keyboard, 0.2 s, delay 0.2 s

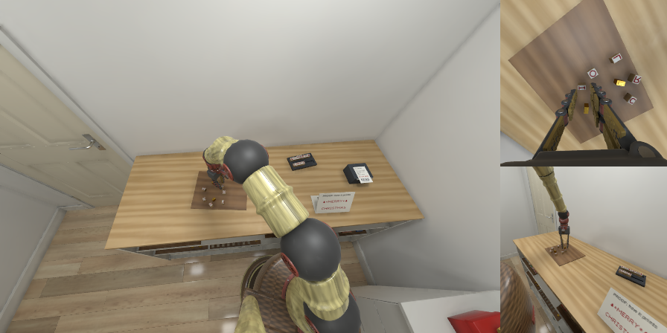R -174 914 476, 0 100 0, -53 0 -85, 28. Base. Camera 1833, 0 84 55, 100 0 0

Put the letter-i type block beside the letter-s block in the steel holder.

> d1 f7 w3
